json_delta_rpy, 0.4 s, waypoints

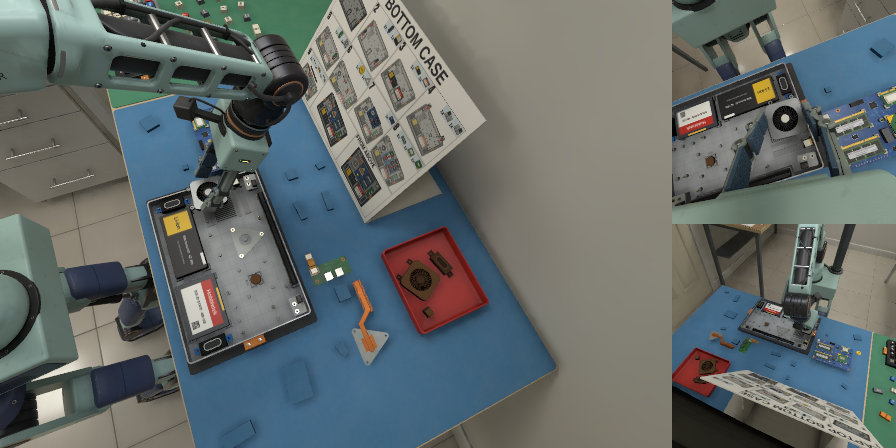R 413 71 64, -52 9 -85, 16 99 1, 61. Camera 451 -280 632, 24 30 -92, 89 -45 8

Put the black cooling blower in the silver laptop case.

{"arm": {"position": {"x": 9.7, "y": -20.8, "z": -19.4}, "rotation": {"roll": -0.3, "pitch": -0.3, "yaw": 4.4}, "grip": 0.40}}
